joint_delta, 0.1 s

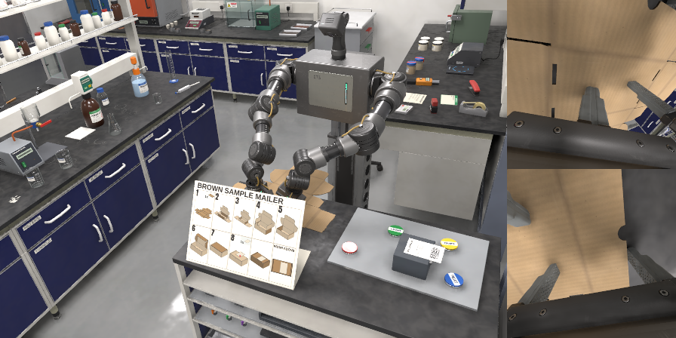R joints 88 -12 -134 33 -62 36 54, 652 -71 904, -3 0 -100, 100 0 -3, 110. L joints 83 9 -103 62 -58 22 -34, 580 16 906, -15 -43 -89, 0 -90 43, 0. Torso joints 795. Base. Camera 1740 777 1995, -66 -52 -54, -57 82 -9

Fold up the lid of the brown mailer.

R501497494496496512498500 L493491491482501503494500 T499 B500500500
